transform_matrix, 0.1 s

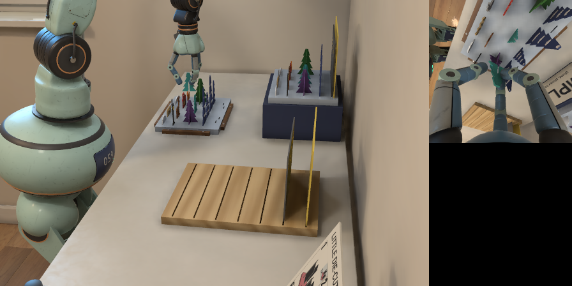R 255 270 147, 0 -1 -100, 100 10 0, 16, tips 0 -33 146, 7 4 145, -6 4 145. Base. Camera 629 -1349 712, -17 89 -43, 98 17 -3
matrix: -0.099 0.995 0.005 0.255 0.995 0.099 -0.014 0.270 -0.015 0.003 -1.000 0.147; gripper: 0.016; thumb: 0.000 -0.033 0.146; index: 0.007 0.004 0.145; middle: -0.006 0.004 0.145
base: 0.000 0.000 0.000

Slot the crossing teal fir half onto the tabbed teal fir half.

matrix: -0.029 1.000 -0.003 0.258 1.000 0.029 -0.009 0.311 -0.009 -0.003 -1.000 0.143; gripper: 0.022; index: -0.012 0.003 0.134; middle: 0.013 0.002 0.134
